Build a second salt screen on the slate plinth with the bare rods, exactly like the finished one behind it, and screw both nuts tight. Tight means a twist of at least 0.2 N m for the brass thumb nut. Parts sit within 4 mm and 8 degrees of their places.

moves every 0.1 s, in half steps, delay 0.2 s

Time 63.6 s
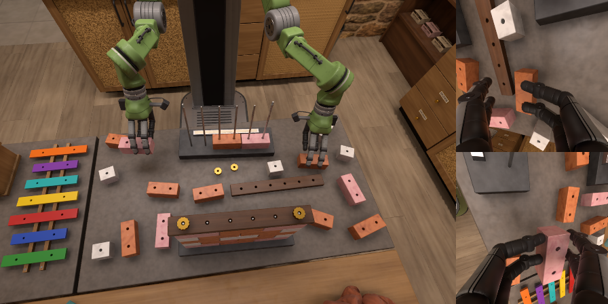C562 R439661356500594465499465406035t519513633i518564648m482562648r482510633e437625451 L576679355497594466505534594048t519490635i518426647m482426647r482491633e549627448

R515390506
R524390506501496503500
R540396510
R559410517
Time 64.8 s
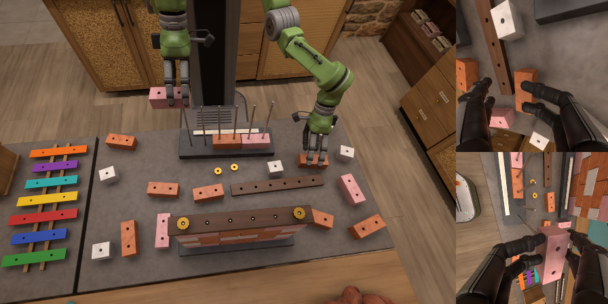C562 R477620367499594466507467406035t519513633i518564648m482562649r482510633e452605446 L576679355497594466505534594048t519490635i518426647m482426647r482491633e549628448

R516512508
hold
R496498503500500500500
hold
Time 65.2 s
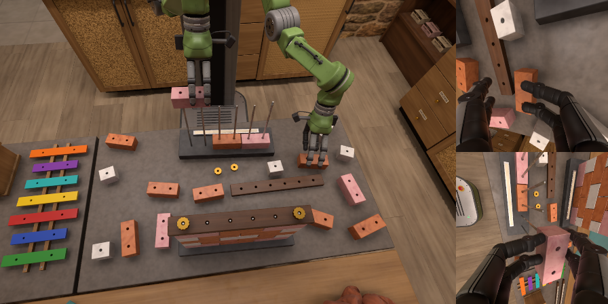C562 R485623369500594467508467406035t519513633i518564648m482562649r482510633e454606447 L576679355497594466505534594048t519490635i518426647m482426647r482491633e549628448

hold
R497496501499500502500
R497496501498500504500
R496504503
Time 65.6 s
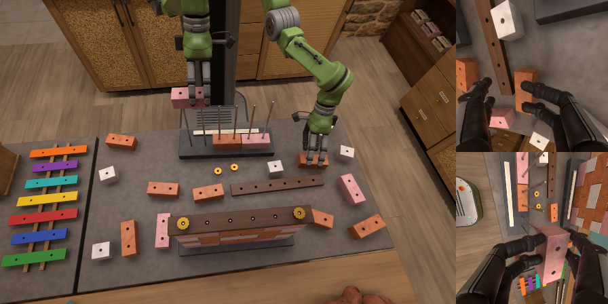C562 R484623369499595467508468406035t519513633i518564648m482562649r482510633e454606447 L576679355497594466505534594048t519490635i518426647m482426647r482491633e549628448

R498512504
R498516504
R498514504
R498516504
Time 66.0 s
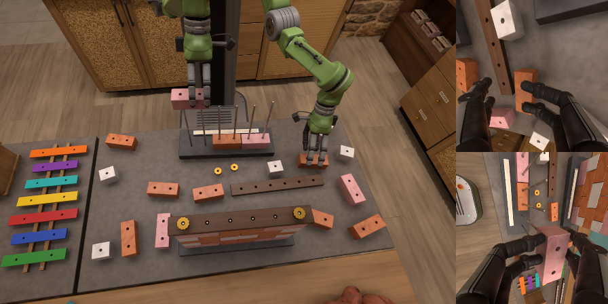C562 R484625369498594467509467406035t519513633i518564648m482562649r482510633e454608447 L576679355497594466505534594048t519490635i518426647m482426647r482491633e549628448

R498514504
R498508504
hold
hold
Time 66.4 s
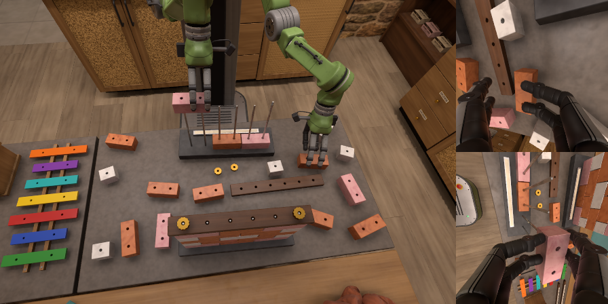C562 R484629369498594467509467406035t519513633i518564648m482562649r482510633e453610448 L576679355497594466505534594048t519490635i518426647m482426647r482491633e549628448

R497508501500498500500
R497522501
R498530504
R498538504499500502500
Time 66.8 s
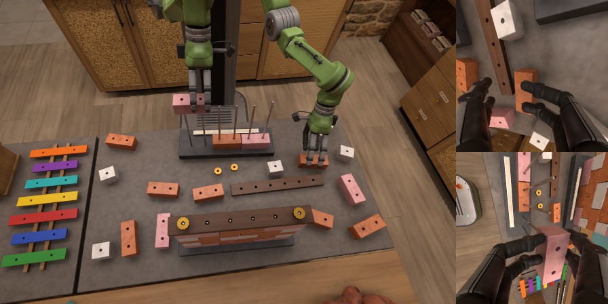C562 R484631369498595468510468406035t519513633i518564648m482562649r482510633e453611448 L576679355497594466505534594048t519490635i518426647m482426647r482491633e549628448

R496564503
R495588502
R495600502
R496600503
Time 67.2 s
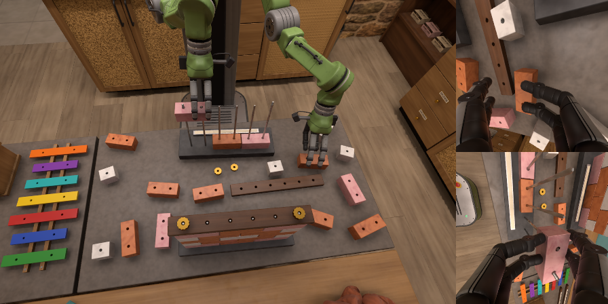C562 R484643369498595468510468406035t519513633i518564648m482562649r482510632e452618451 L576679355497594466505534594048t519490635i518426647m482426647r482491633e549628448

R498602504
R498600504
R498586504
R498568504
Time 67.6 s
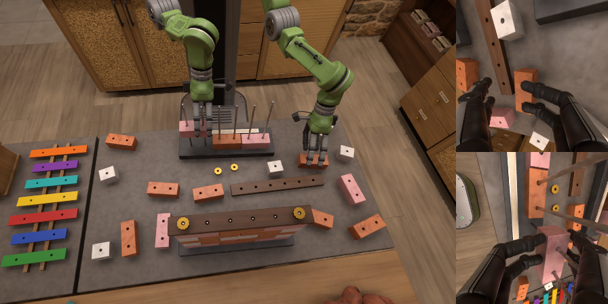C562 R484665369497595468510469406035t519513633i518564648m482562649r482510632e449626455 L576679355497594466505534594048t519490635i518426647m482426647r482491633e549628448

R499548502
R499532502
R498518504
R498510504
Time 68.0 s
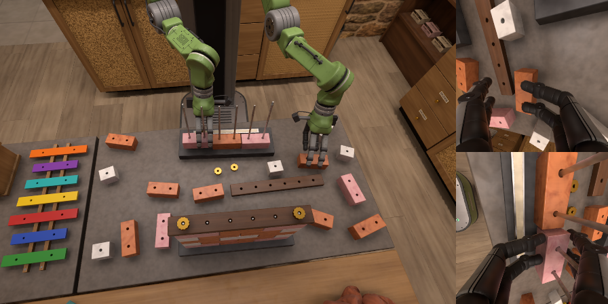C562 R484679369497595468510468406035t519513633i518564648m482562649r482510632e449629456 L576679355497594466505534594048t519490635i518426647m482426647r482491633e549628448

hold
hold
Rt500494505i500499502m500501501r500501500
Rt500489508i500495503m500495503r500500501
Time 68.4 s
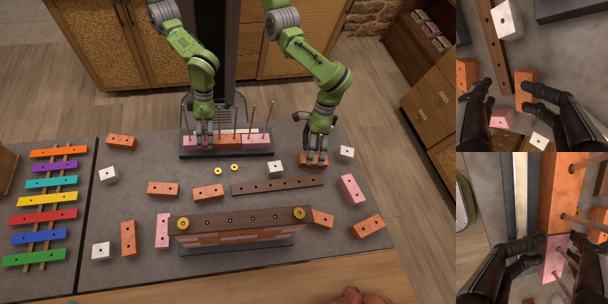C562 R484682369498595467510468406035t519514633i518564648m482562649r482510632e448630457 L576679355497594466505534594048t519490635i518426647m482426647r482491633e549628448

Rt500485510r500500499
Rt500490506i500495503m500494503
Rt500502499m500496502r500502497
Rt500507495i500499501m500499501r500504496
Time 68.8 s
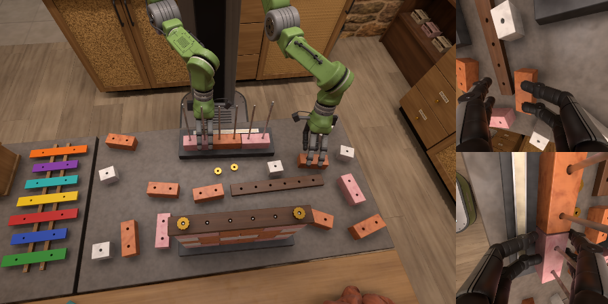C562 R484681369498594467510467406048t519500642i518564650m482562650r482508633e448630457 L576679355497594466505534594048t519490635i518426647m482426647r482491633e549628448

Rt500507495i500505499m500503500r500505496
hold
hold
Rt500501500i500506498m500513495r500500503
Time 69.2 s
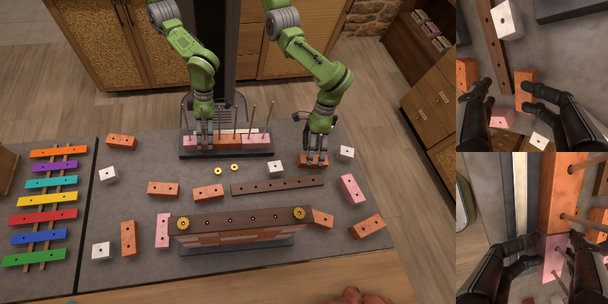C562 R484682369498594467510468406046t519507637i518569649m482566650r482510631e448630457 L576679355497594466505534594048t519490635i518426647m482426647r482491633e549628448

Ri500504498m500514494r500499503
R498500499501500498500i500502499r500498504
Rm500501500r500498502
Rm500495502r500499500
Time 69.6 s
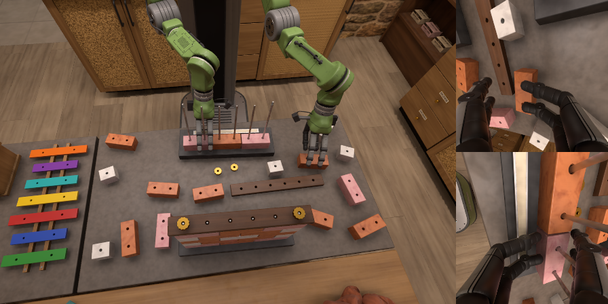C562 R484682369498595468510468406049t519508637i518573648m482579645r482509634e448630457 L576679355497594466505534594048t519490635i518426647m482426647r482491633e549628448

R499496502r500500498
R499484502r500501497
R496470503r500501498
R496458503
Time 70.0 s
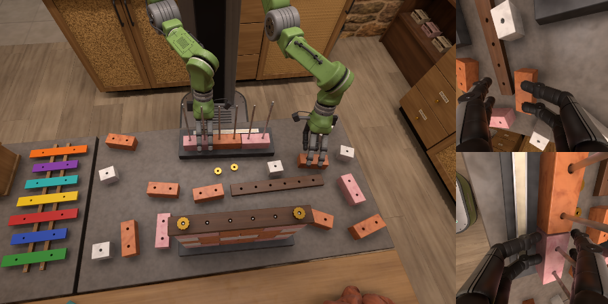C562 R484681369498595468510468406049t519508637i518573648m482574647r482509632e448630456 L576679355497594466505534594048t519490635i518426647m482426647r482491633e549628448

R498456504e505494491 Le501498498
R498464508t500501499i500501499r500500501e504496497
R498476517r500499501e499496506
R498484538m500500499e491502522
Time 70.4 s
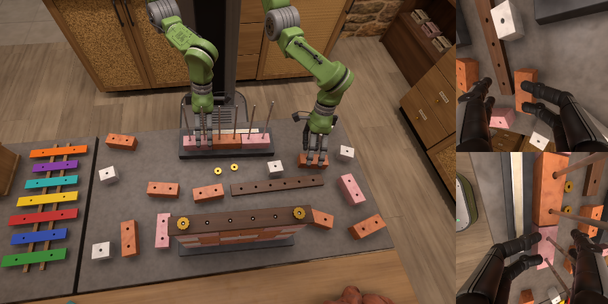C562 R483672370498595468510468406048t519508637i518573648m482574647r482509632e448628456 L576679355497594466505534594048t519490635i518426647m482426647r482491633e549627448

R496490559
R493496573
R491498581
R491498577
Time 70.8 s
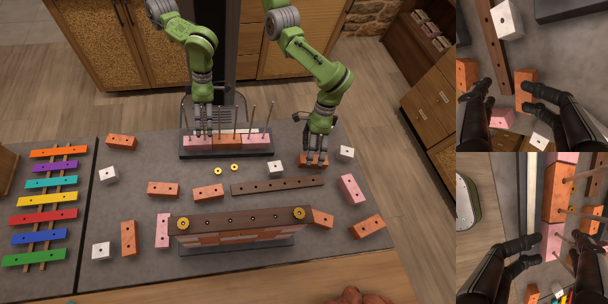C562 R483670380498594467510467406049t519509636i518573647m482573647r482509633e445629465 L576679355497594466505534594048t519490635i518426647m482426647r482491633e549627448

R493496564
R497498537
R498500512
hold
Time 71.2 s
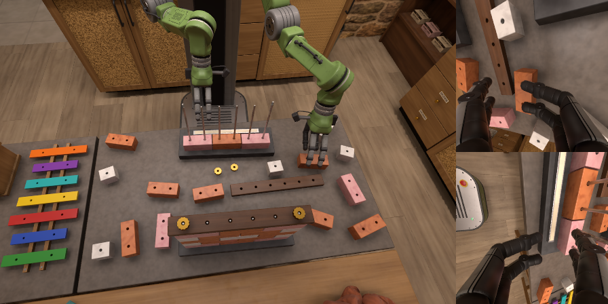C562 R482669393498594467510467406049t519509636i518573647m482574646r482509633e439629474 L576679355497594466505534594048t519490635i518426647m482426647r482491633e549627447

hold
R465494489
R430490475
R408488465
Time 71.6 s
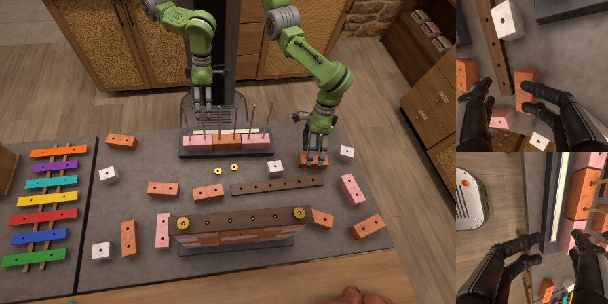C562 R479669392498595468510468406049t519509636i518573647m482574646r482509633e439629474 L576679355497594466505534594048t519490635i518426647m482426647r482491633e549627447

R401490460
R405490457
R420492463
R452496479
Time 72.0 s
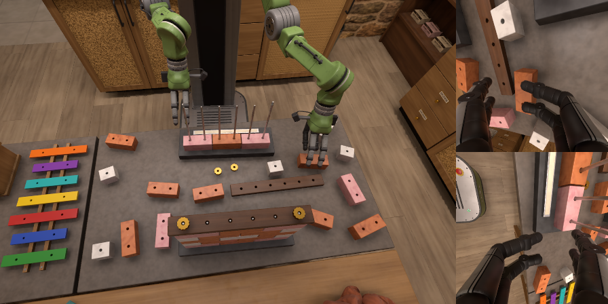C562 R459667384499595468510468406049t519509636i518573647m482574646r482509633e438629474 L576679355497594466505534594048t519490635i518426647m482426647r482491633e549627447

hold
R499498502
hold
Lt500507506i500500499m500500499r500505505
